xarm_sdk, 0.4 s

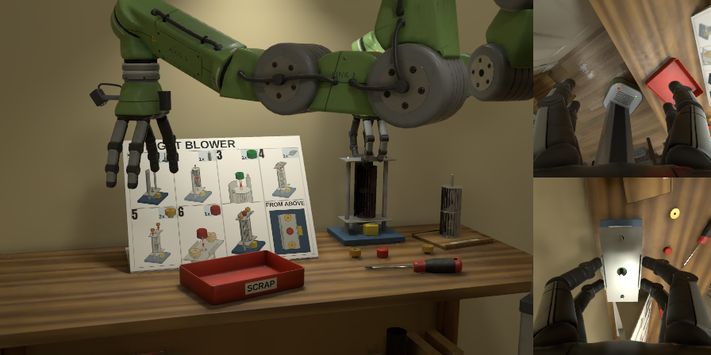R 565 -426 1066, 0 0 -100, -85 53 0, 53, tips 19 -34 146, 18 34 146, -18 34 147, -18 -35 146. L 516 280 1113, 0 0 -100, 45 -89 0, 126, tips 18 74 147, 18 -74 147, -18 -74 147, -18 74 147. Base. Camera -372 916 1298, 68 -71 -18, -72 -69 0
right.set_servo_cartesian([565.5, -426.3, 1066.1, 180.0, -0.2, -122.2])
right.set_gripper_position(355)
right.move_thumb(18.7, -34.4, 146.4)
right.move_index(18.4, 34.2, 146.4)
right.move_middle(-18.4, 34.2, 146.6)
right.move_ring(-18.4, -34.7, 146.5)
left.set_servo_cartesian([516.3, 279.6, 1113.0, 179.9, 0.1, 26.5])
left.set_gripper_position(850)
left.move_thumb(18.4, 74.0, 146.6)
left.move_index(18.4, -74.1, 146.5)
left.move_middle(-18.4, -74.1, 146.5)
left.move_ring(-18.4, 74.1, 146.5)
base.move(0.0, 0.0, 0.0)

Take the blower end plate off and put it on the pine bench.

right.set_servo_cartesian([565.2, -424.8, 1090.0, 180.0, -0.2, -122.2])
right.set_gripper_position(241)
right.move_thumb(18.7, -20.7, 143.6)
right.move_index(18.4, 14.7, 141.6)
right.move_middle(-18.4, 15.7, 141.8)
right.move_ring(-18.4, -14.0, 141.6)
left.set_servo_cartesian([516.2, 279.3, 1113.1, 179.9, 0.1, 26.5])
